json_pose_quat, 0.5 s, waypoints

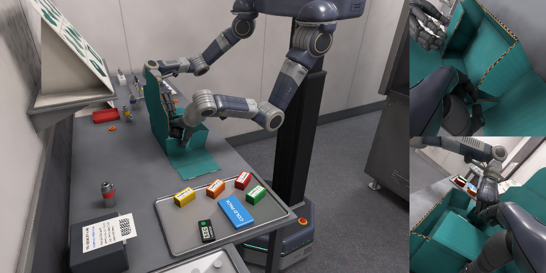R 522 -86 89, 2 43 -90, 4 90 43, 96, tips 15 -9 124, 21 103 125, 4 103 125, -13 103 122, -28 101 104. L 558 98 36, 35 -1 -94, 1 100 0, 0, tips 15 -36 106, 20 -50 106, 7 -46 62, -10 -43 56, -22 -42 51. Base. Camera 840 926 570, -37 -79 -50, -89 45 -4
{"right": {"position": [0.522, -0.086, 0.089], "rotation": [0.006, 0.022, 0.976, 0.219], "gripper": 0.096, "thumb": [0.015, -0.009, 0.124], "index": [0.021, 0.103, 0.125], "middle": [0.004, 0.103, 0.125], "ring": [-0.013, 0.103, 0.122], "little": [-0.028, 0.101, 0.104]}, "left": {"position": [0.558, 0.098, 0.036], "rotation": [0.177, 0.004, 0.984, -0.002], "gripper": 0.000, "thumb": [0.015, -0.036, 0.106], "index": [0.020, -0.050, 0.106], "middle": [0.007, -0.046, 0.062], "ring": [-0.010, -0.043, 0.056], "little": [-0.022, -0.042, 0.051]}, "base": [0.000, 0.000, 0.000]}

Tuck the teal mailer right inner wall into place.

{"right": {"position": [0.524, -0.087, 0.095], "rotation": [0.006, 0.017, 0.961, 0.275], "thumb": [0.015, -0.010, 0.124], "middle": [0.004, 0.104, 0.125], "ring": [-0.013, 0.105, 0.122], "little": [-0.028, 0.103, 0.103]}, "left": {"position": [0.558, 0.100, 0.030], "rotation": [0.175, 0.004, 0.984, 0.000], "thumb": [0.019, -0.054, 0.095], "index": [0.023, -0.036, 0.097], "middle": [0.006, -0.045, 0.063], "ring": [-0.011, -0.042, 0.056], "little": [-0.021, -0.040, 0.052]}}
